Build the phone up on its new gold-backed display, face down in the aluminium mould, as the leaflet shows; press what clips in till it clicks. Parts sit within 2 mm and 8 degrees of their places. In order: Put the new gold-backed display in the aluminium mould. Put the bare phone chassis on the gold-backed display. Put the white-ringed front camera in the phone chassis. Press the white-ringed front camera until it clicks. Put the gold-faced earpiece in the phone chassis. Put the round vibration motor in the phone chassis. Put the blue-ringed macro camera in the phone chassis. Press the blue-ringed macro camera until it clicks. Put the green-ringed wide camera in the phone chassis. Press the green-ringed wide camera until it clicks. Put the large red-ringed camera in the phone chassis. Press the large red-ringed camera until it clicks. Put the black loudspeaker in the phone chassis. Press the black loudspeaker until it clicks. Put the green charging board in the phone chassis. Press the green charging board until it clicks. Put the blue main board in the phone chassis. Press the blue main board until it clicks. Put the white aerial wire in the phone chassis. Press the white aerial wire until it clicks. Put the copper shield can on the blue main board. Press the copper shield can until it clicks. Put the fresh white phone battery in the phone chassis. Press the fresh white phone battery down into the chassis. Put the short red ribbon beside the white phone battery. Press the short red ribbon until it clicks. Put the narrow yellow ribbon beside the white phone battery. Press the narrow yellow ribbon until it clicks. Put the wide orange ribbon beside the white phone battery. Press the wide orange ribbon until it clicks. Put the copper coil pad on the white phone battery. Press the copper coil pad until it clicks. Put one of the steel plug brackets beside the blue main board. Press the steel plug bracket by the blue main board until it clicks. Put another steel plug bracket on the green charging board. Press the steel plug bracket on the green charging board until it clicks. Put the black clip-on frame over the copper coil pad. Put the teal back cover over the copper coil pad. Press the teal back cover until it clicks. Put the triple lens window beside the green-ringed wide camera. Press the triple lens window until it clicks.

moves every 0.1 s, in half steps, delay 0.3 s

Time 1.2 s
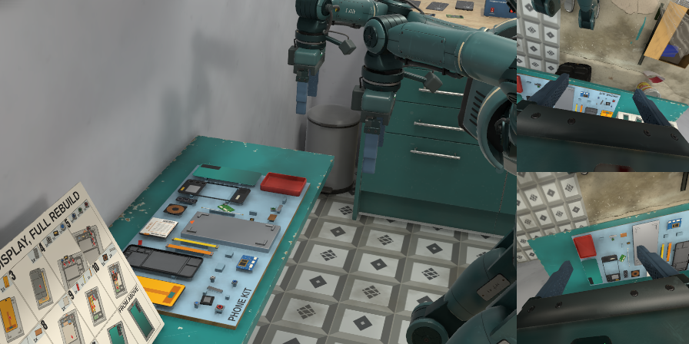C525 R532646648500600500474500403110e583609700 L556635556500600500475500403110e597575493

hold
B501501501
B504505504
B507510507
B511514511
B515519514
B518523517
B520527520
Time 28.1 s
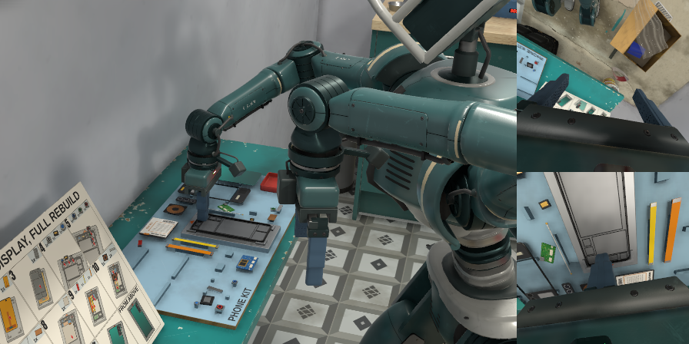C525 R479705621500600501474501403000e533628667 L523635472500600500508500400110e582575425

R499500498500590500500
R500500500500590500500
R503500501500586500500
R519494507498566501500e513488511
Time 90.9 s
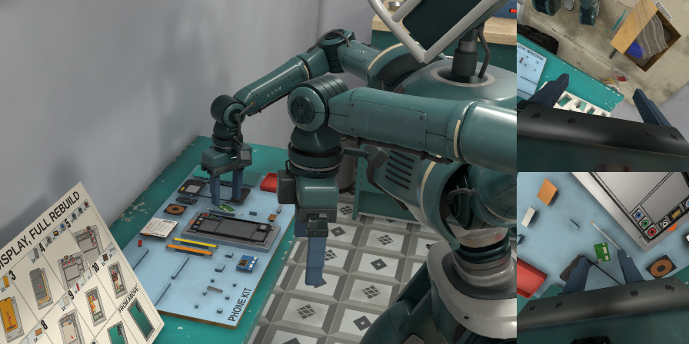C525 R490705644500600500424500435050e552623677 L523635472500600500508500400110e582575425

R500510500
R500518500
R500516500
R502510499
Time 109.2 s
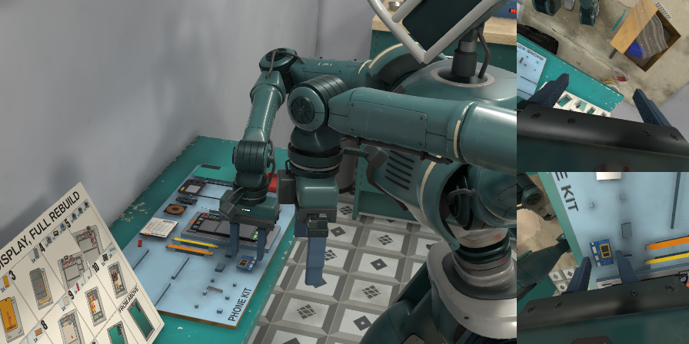C525 R504705583500600500404500527042e519629654 L523635472500600500508500400110e582575425

R500508500
R500514500
R500514500
R500510500
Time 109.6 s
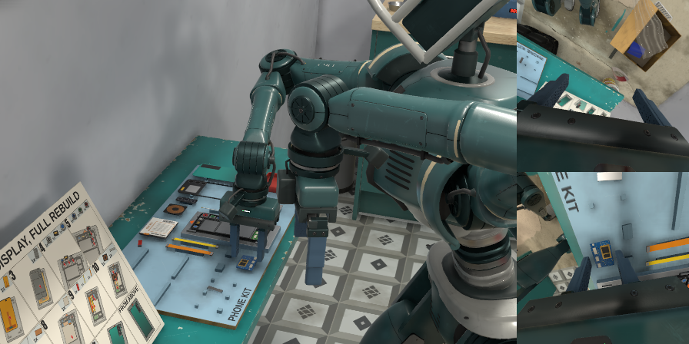C525 R504705583500600500404500527042e518630654 L523635472499600500508500400110e582575425

R500506500
R500504500
hold
hold
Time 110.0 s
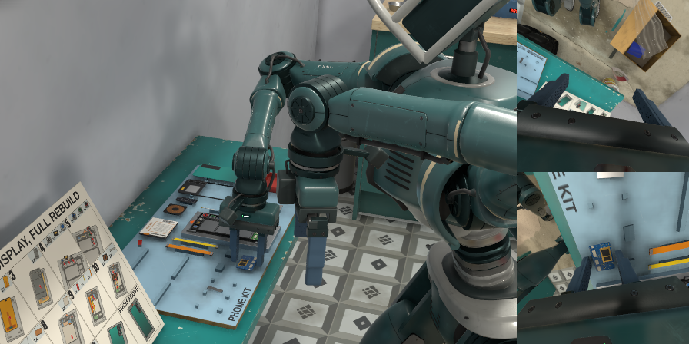C525 R504708583500600500404500527042e518631653 L523635472500600500508500400110e582575425

R500500500500500500488
hold
hold
hold
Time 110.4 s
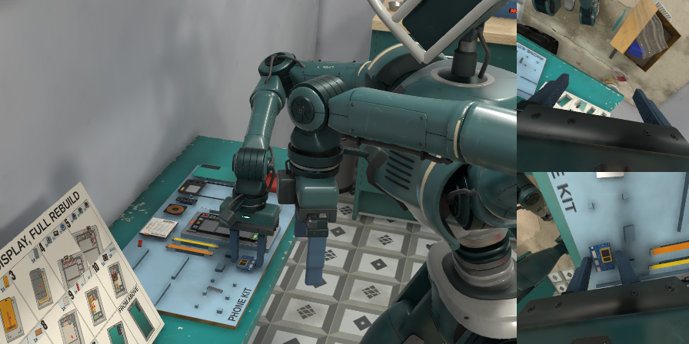C525 R503708583500600500404500527040e518631653 L523635472500600500508500400110e582575425

hold
R500500500500500500496
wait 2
R498484504
R493468511
R479466534
R462472556
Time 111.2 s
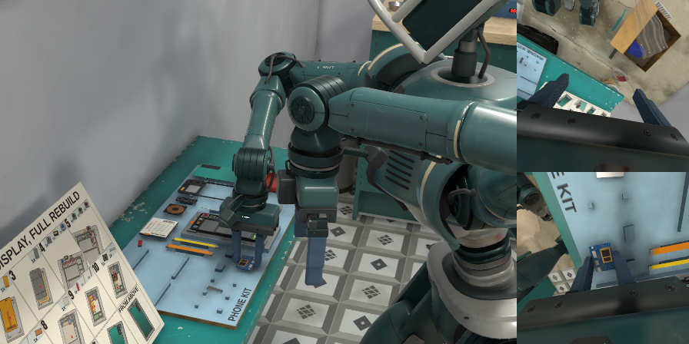C525 R503707583500600500404500527033e519631654 L523635472500600500508500400110e582575425

R451482570
R450494575
R450500575
R453500573
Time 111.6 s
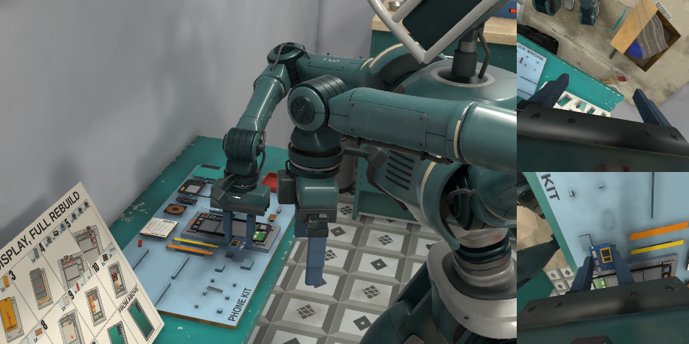C525 R497701592500600500404500527033e523627659 L523635472500600500508500400110e582575425

R459504563
R466508551
R475512536
R484514524
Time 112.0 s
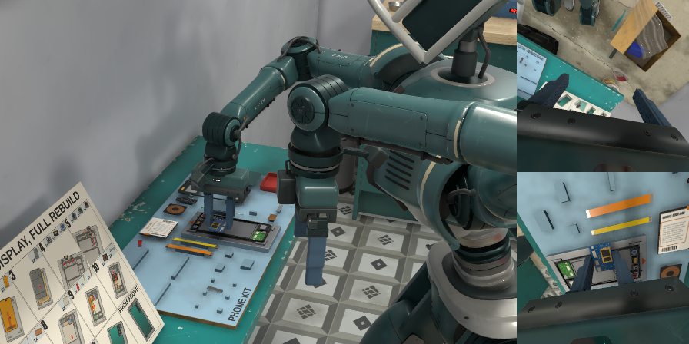C525 R487701609500600500404500527033e530625665 L523635472500600500508500400110e582575425

hold
R499504503
hold
hold
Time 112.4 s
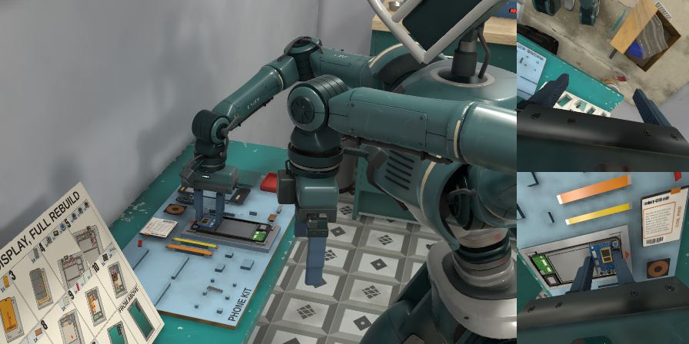C525 R482704616500600500404500527033e532626667 L523635472500600500508500400110e582575425

R500502500
R500504500
R500506500
R500506500
R500506500
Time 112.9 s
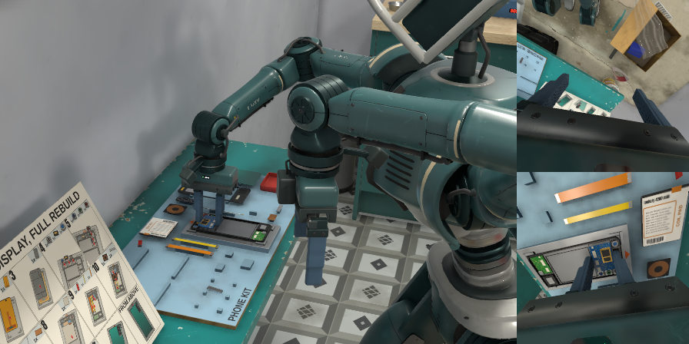C525 R482704616500600500404500527033e532626667 L523635472500600500508500400110e582575425

R500504500500500500515e496494498
R500502500502500499505
hold
R502500499500500500500
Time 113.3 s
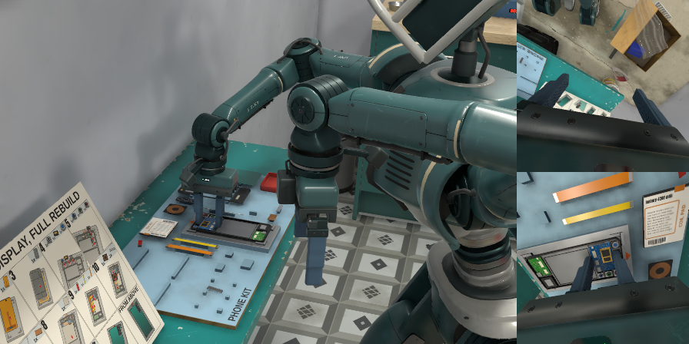C525 R482705616500600500404500527034e532626667 L523635472500600500508500400110e582575425

hold
R500500500
hold
hold
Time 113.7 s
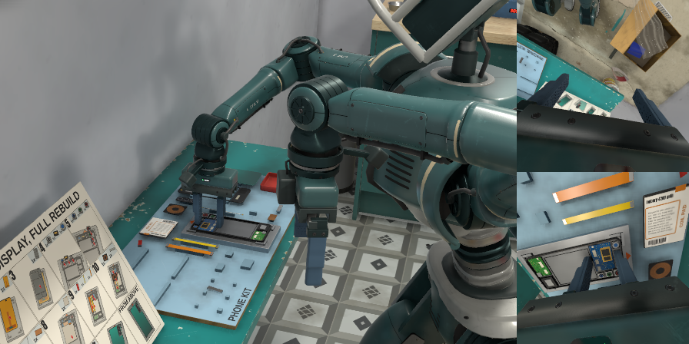C525 R482705616500600501404500527038e531625666 L523635472500600500508500400110e582575425

hold
R500496500
R500494500
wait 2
R500500500500500500462
hold
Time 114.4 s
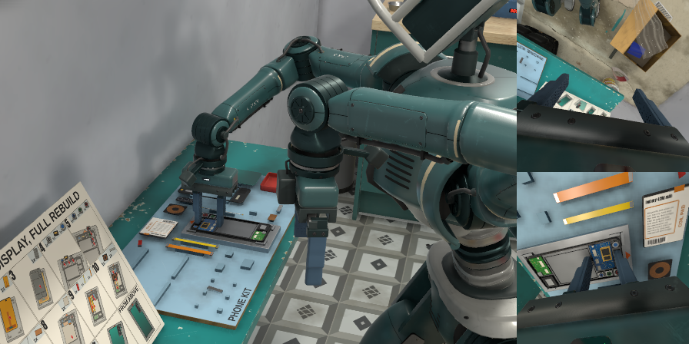C525 R482705616500600501404500527038e531625666 L523635472500600500508500400110e582575425

hold
hold
hold
hold
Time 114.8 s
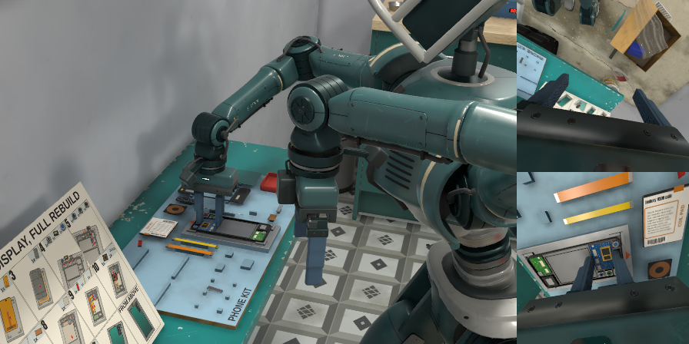C525 R482705616500600501404500527027e531625666 L523635472500600500508500400110e582575425

hold
R500504500
R500508500
R500510500
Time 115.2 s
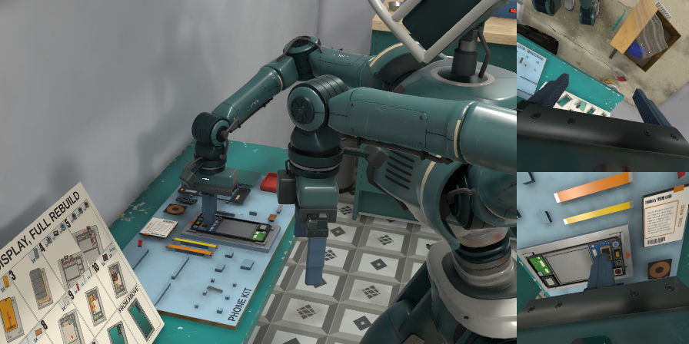C525 R482705616500600501404500527000e531625666 L523635472500600500508500400110e582575425

R500510500
hold
hold
hold
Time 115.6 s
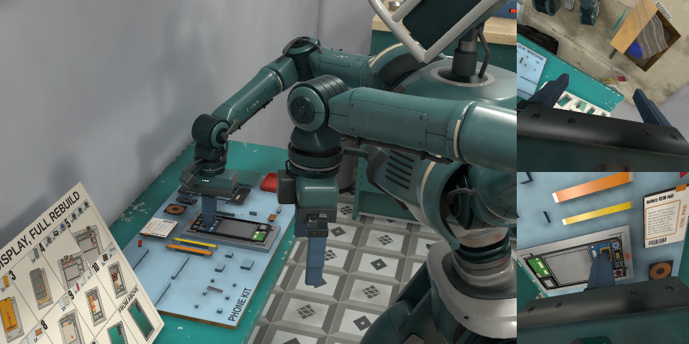C525 R482706616500600501404500527000e531626666 L523635472500600500508500400110e582575425

R500494500
R500482500500494500514
R500482500500458500511
R500492500500422500500
R500500500500406500500
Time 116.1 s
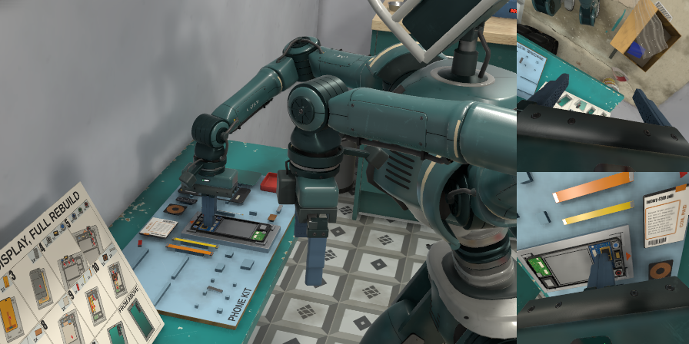C525 R482704616500600501403500526002e532625667 L523635472500600500508500400110e582575425

R500500500500402500500
R500500500499402498500e497490499
R499498503499408498500
R496494516500430500500
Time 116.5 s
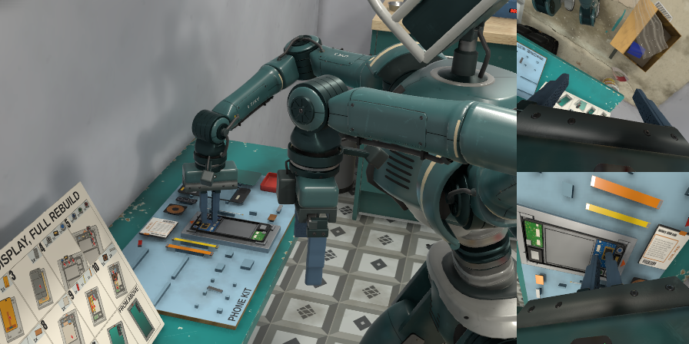C525 R482703616500600501405500469011e532625667 L523635472500600500508500400110e582575425

R493492535500454500500
R490492560500466500500
R487496578500468500500
R487504578500468500500
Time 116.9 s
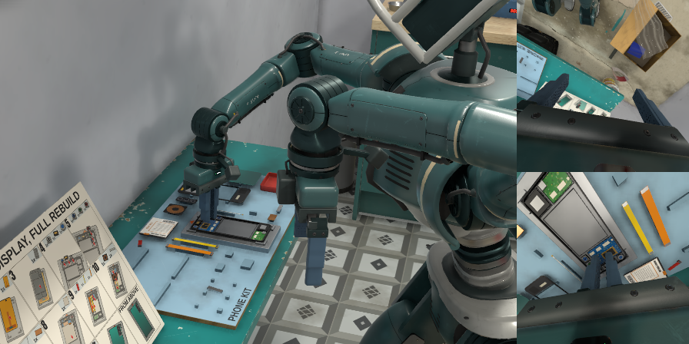C525 R482702619500600500440500420011e532623667 L523635472500600500508500400110e582575425

R489510567500468500500
R493514546500474500500
R495518526501482502500
R497512511501490502500
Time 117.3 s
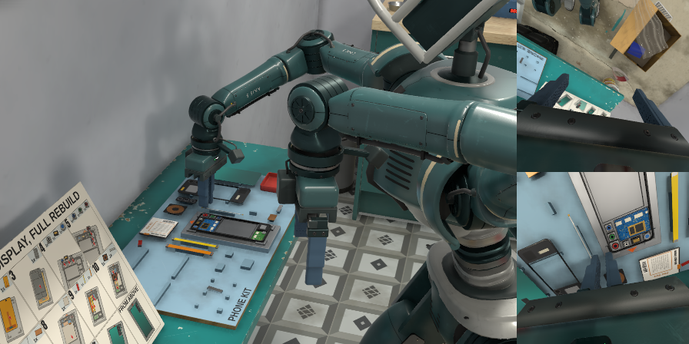C525 R479702635500600500461500408011e539623671 L523635472499600500508500400110e582575425

R500504504
hold
hold
R499508498
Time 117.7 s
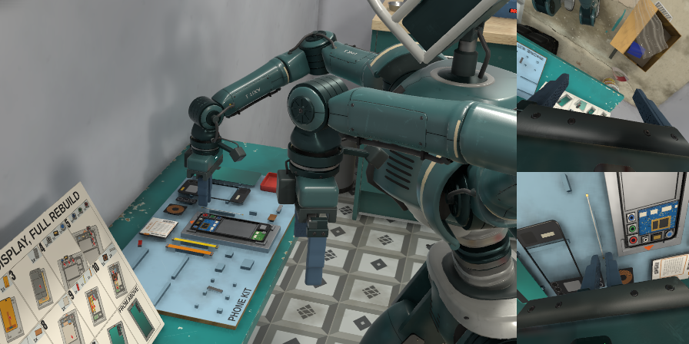C525 R478705640500600500473500404011e540623672 L523635472500600500508500400110e582575425

R499514498
R501514497
R502510499
hold
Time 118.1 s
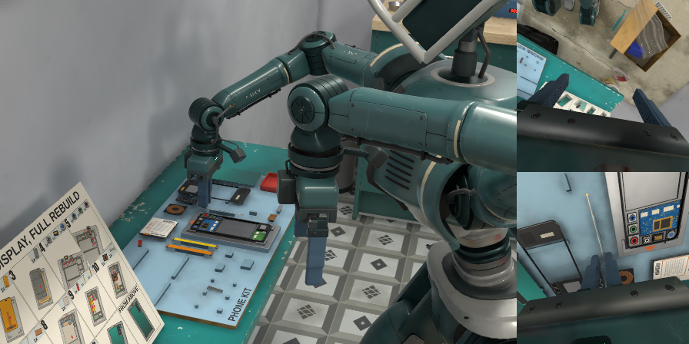C525 R478706640500600500473500404011e540624672 L523635472500600500508500400110e582575425

R500502500
R500502500500500500489
hold
hold
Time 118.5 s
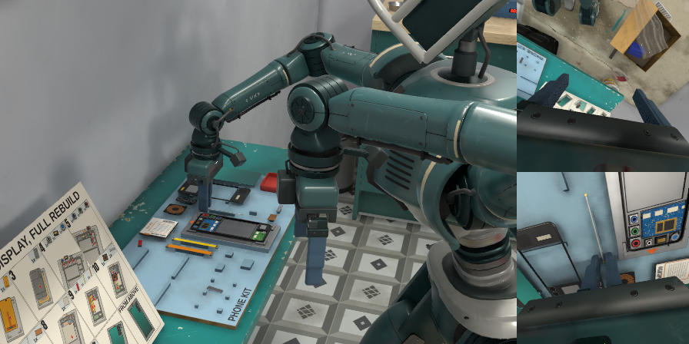C525 R479708640500600500472500404011e540624672 L523635472500600500508500400110e582575425

hold
hold
hold
R499480498
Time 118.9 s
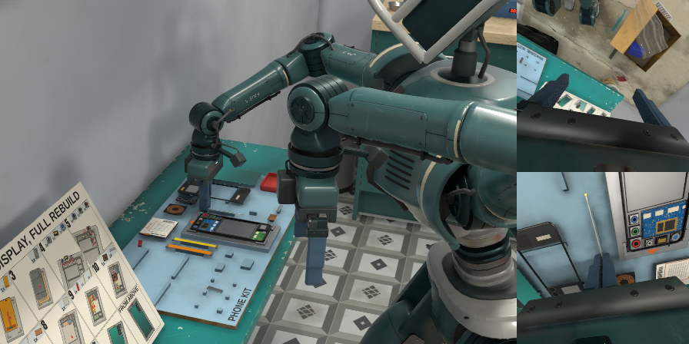C525 R479708640500600500472500404002e540624672 L523635472500600500508500400110e582575425

R500464493
R508466463
R516478430e479490489
R519488411
R519496409
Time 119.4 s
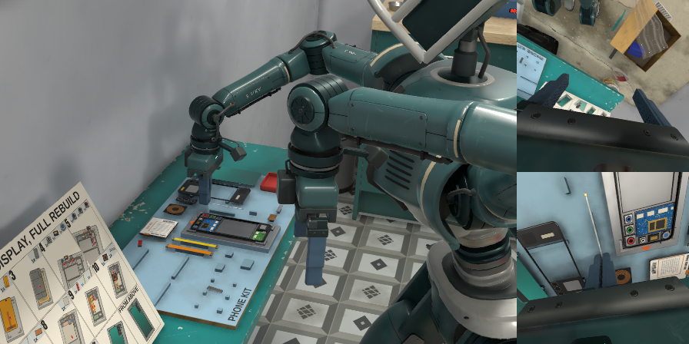C525 R479703638499600500472500404002e541623672 L523635472500600500508500400110e582575425

R518502419
R517506431
R510510452
R506512468
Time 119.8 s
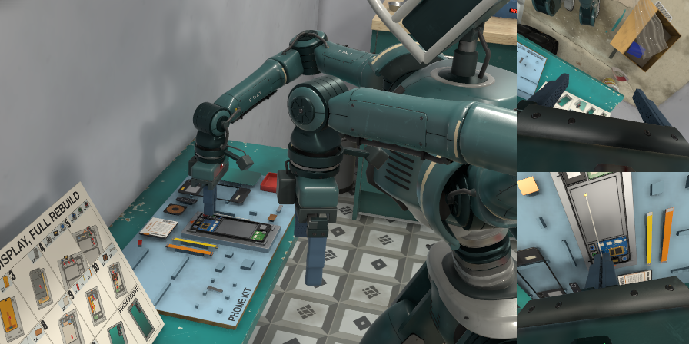C525 R483701619499600501472501404002e535622669 L523635472500600500508500400110e582575425

R502510485
hold
R501500502
hold
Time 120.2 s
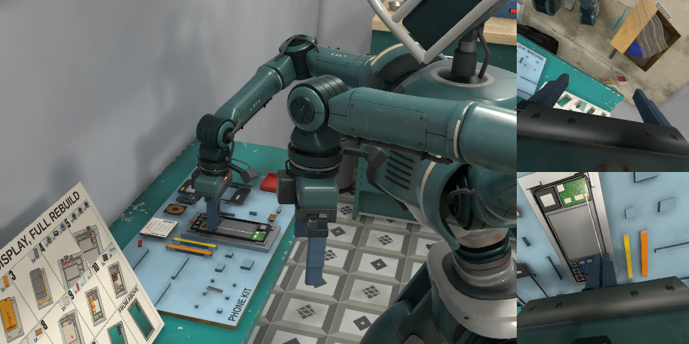C525 R485703609500600500472500404002e529624665 L523635472500600500508500400110e582575425

R500500500
R500502500501500497500
R500506500
R500506500499500498500
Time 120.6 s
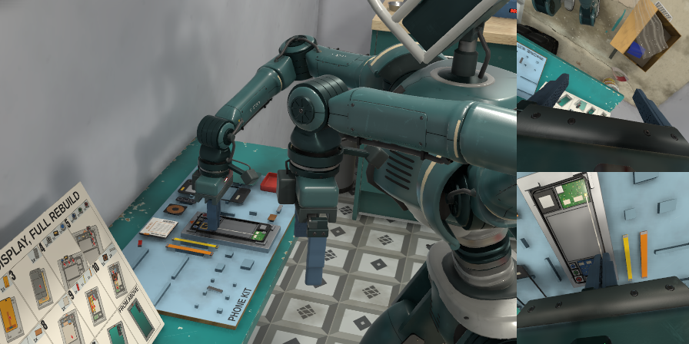C525 R485703609499600500472500404002e529624665 L523635472500600500508500400110e582575425

R500506500
R500504500
R500504500500500500514
R500502500500500500507
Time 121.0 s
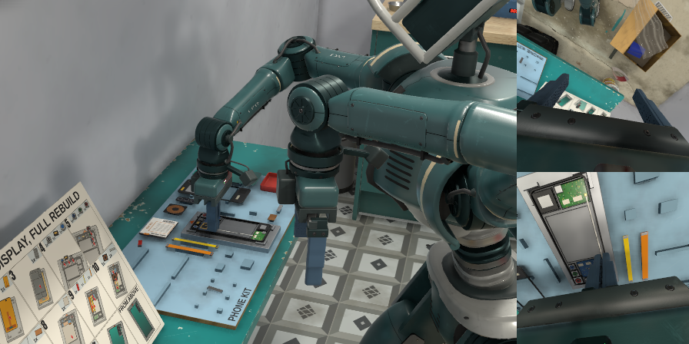C525 R485704609501600500472500404002e528625664 L523635472500600500508500400110e582575425

hold
hold
hold
hold
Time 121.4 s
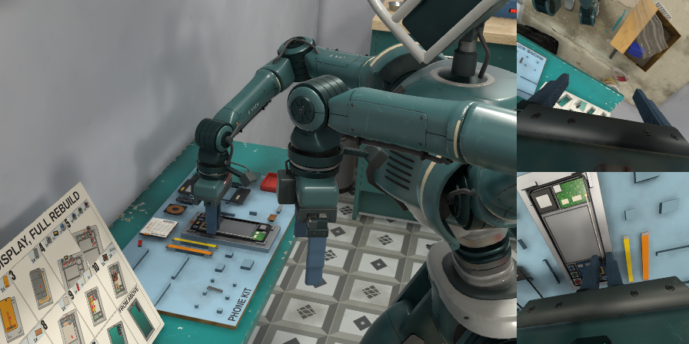C525 R485705609501600500472500404008e528625664 L523635472500600500508500400110e582575425

hold
hold
hold
hold
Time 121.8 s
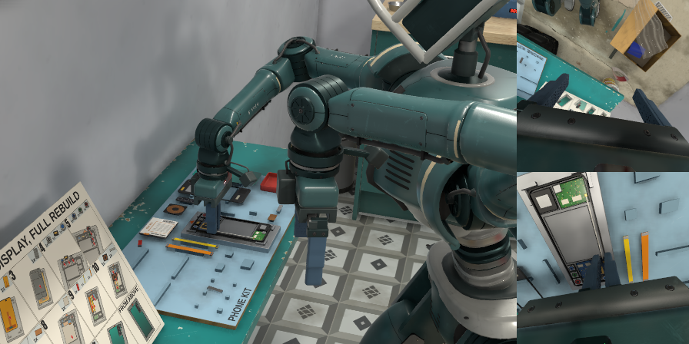C525 R485705609501600500472500404008e528625664 L523635472500600500508500400110e582575425

R500498500
R503496501
R516496500
R531498500501500502500
R533500501
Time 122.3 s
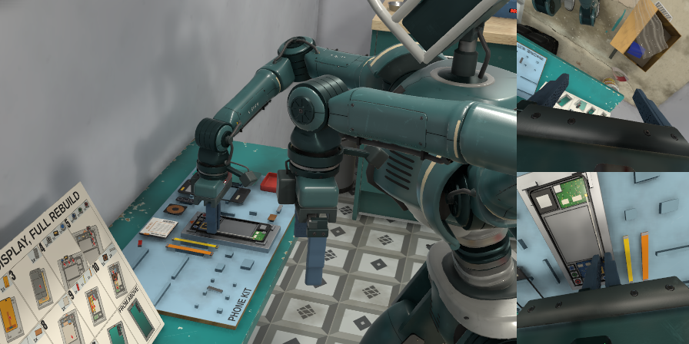C525 R485705609501600500472500404008e528625664 L523635472500600500508500400110e582575425

R529500501
R516500500
hold
hold
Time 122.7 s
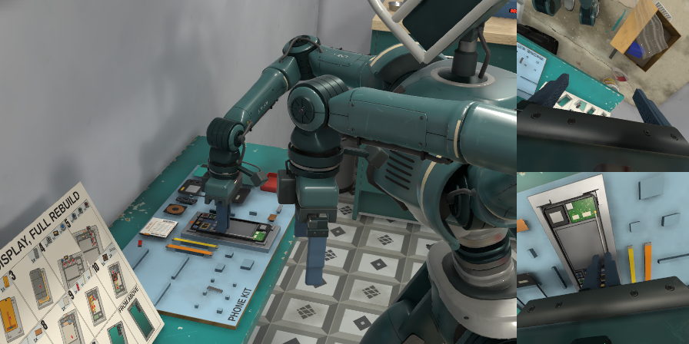C525 R491704609500600500472500404008e531625666 L523635472500600500508500400110e582575425

R500500500500500500492
hold
hold
hold
hold
